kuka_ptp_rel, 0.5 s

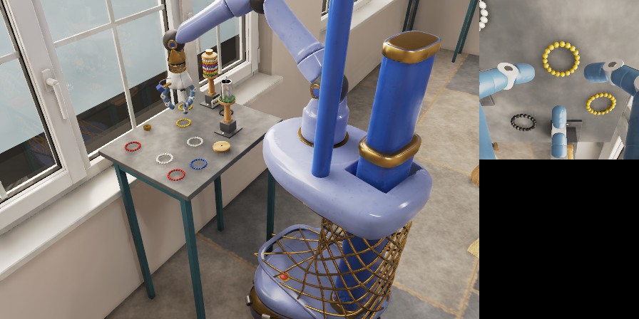R joints 2 48 41 86 -34 59 65, 538 220 871, -1 0 -100, 96 -29 0, 58, tips 0 -37 139, 32 19 139, -32 19 139. Torso joints 498. Base. Camera -609 891 1609, 62 -51 -60, -64 -76 -2

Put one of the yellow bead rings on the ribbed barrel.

PTP_REL {A1 -1.84, A2 3.91, A3 -3.04, A4 0.43, A5 -1.94, A6 -4.66, A7 1.18}
GRIP(58.2)
